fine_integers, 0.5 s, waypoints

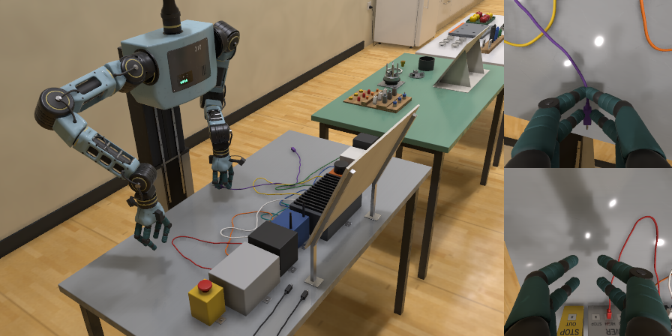R 302 -424 121, 0 0 -100, -1 100 0, 25, tips 18 -21 131, 19 21 131, -19 21 131, -19 -21 131. L 201 16 56, -1 1 -100, 34 -94 -1, 0, tips 19 2 130, 19 -7 132, -19 -12 130, -19 10 130. Base. Camera 1325 -1191 1051, -55 68 -49, 79 61 -6
30175,-42377,12054,-99,31407,5,2520,1843,-2072,13086,1857,2067,13061,-1857,2079,13098,-1857,-2059,13089,20137,1616,5605,-30866,-5480,110,0,1872,181,13030,1857,-696,13189,-1857,-1178,13020,-1857,1028,13001,0,0,0

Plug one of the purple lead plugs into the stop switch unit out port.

30123,-42296,12091,-107,31419,18,2513,1842,-2076,13083,1857,1995,13061,-1857,2035,13123,-1857,-2030,13086,17216,449,1417,-30916,-5514,3,50,1870,-2682,10860,1857,3689,9253,-1857,2851,9839,-1857,-2982,9820,-3,-3,-2
